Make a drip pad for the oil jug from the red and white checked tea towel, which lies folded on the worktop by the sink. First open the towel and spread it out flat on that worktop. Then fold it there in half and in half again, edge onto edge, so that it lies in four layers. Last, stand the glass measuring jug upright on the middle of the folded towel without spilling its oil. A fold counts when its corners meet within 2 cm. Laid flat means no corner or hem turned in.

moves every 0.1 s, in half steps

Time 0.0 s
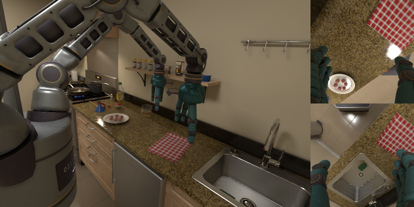C518 R549587441500600500500500600202t500381732i537616735m500616735r463616735e463458380 L511599572500600500500500400202t500620732i537383734m500383734r463383734e435451515

R497496497 L497496497
Li500497499r500497499
Li500483493r500483493
L497494499i500472487r500472487
Li500463478r500463478
hold
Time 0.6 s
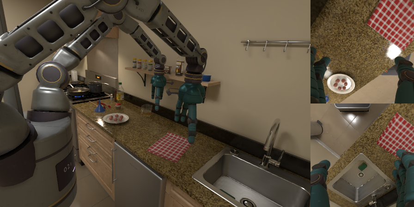C518 R549587441500600500500500600202t500381732i537616735m500616735r463616735e463458380 L511599572500600500500500400202t500620732i537351718m500383734r463351718e435451515

Li500480484r500480484
hold
hold
hold
Ri500504499r500504499
Ri500517493r500517493
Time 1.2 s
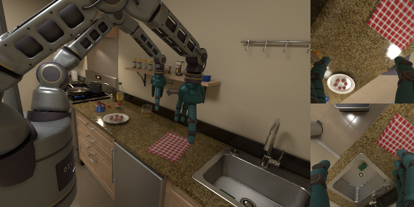C518 R549587441500600500500500600202t500381732i537619734m500616735r463619734e463458380 L511598572500600500500500400202t500619732i537336706m500383734r463336706e435451515

Ri500528487r500528487
Ri500537478r500537478
Ri500527482r500527482
Ri500520485r500520485
Ri500511491r500511491
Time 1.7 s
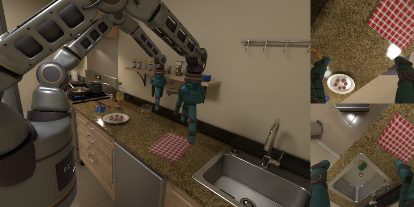C518 R549587441500600500500500600202t500380732i537661709m500616735r463661709e463458380 L511599572500600500500500400202t500619732i537336706m500383734r463336706e435451515

hold
Rt500501500i500501499r500501499 Lm500501500
R499502498500492500500t500506500m500494500 L497502486500504500500t500494500m500506500
R503508501500478500500t500512500m500489500 L496510467500510500500t500488500m500512500
R505514502500470500500t500511500m500489500 L496516455500514500500t500489500m500512500
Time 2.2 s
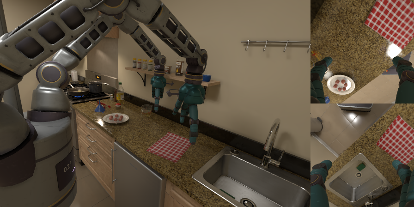C518 R549588441500600500490500600190t500389732i537662709m500608735r463662709e464459380 L511600568500600499496499400190t500611732i537336706m500393735r463336706e435451514

R508516504502466499500t500510499m500489499 L497518450502514499500t500491500m500511500
R508516504502468499500t500507499m500489499 L495518451500514500500t500493500m500511500
R505514502502468499500t500506500m500489500 L495518451500514500500t500494500m500511500
R506514504499468498500t500506500m500488500 L494516453500514500500t500494499m500511499
R506514504499466498500t500507500m500487500 L495516451500516500500t500493499m500511500
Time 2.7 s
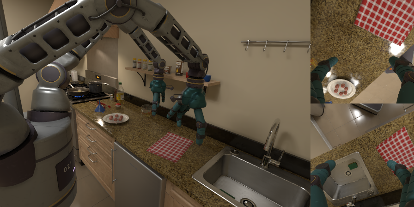C518 R552593443500600500461500592162t500400732i537662709m500590735r463662709e469464379 L510606557500600500483501401162t500600732i537336706m500410734r463336706e435449511

R506516504501468497500t500508500m500488500 L495516453500516500500t500492499m500512500
R507514502502468499500t500508500m500488500 L495518453498514501500t500492500m500513500
R505516502502468499500t500508500m500487500 L497518450498514501500t500491500m500512500
R504514505502468499500t500509500m500488500 L497518450498514501500t500491500m500512500
R504514505501468497500t500510500m500488500 L495518453500514500500t500491500m500512500
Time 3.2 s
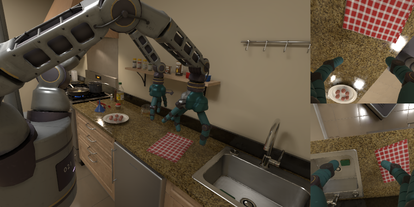C518 R554597444499600500436500577132t500411732i537662709m500571734r463662709e472469379 L510612545500600500470500405132t500589732i537336706m500428734r463336706e436448509

R506512504501468497500t500510500m500488500 L494516453500514500500t500490500m500512500
R504514505500468500500t500510500m500488500 L494516453500514500500t500490500m500512500
R504516505500468500500t500510500m500488500 L495516451500514500500t500489500m500512500
R504516505502468499500t500511500m500488500 L497518452500514500500t500489500m500512500
R504516505502468499500t500511500m500488500 L495520453498514501500t500490500m500512500
